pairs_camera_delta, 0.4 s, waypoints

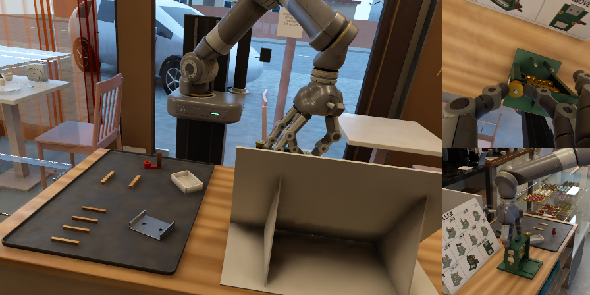R 221 8 800, -9 91 40, -99 -4 -13, 21, tips 0 -24 175, 30 99 175, 0 20 178, -30 99 175. Base. Camera 464, 9 -92 -39

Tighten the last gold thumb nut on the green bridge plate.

position x=+0 y=+0 z=+0 rotation rx=+0.1 ry=-1.3 rz=-0.5 grip=+3 thumb thumb_x=+0 thumb_y=-3 thumb_z=+0 index index_x=+0 index_y=+0 index_z=+0 middle middle_x=+0 middle_y=+2 middle_z=+0 ring ring_x=+0 ring_y=+0 ring_z=+0 | base forward=+0 left=+0 turn_left=+0.0
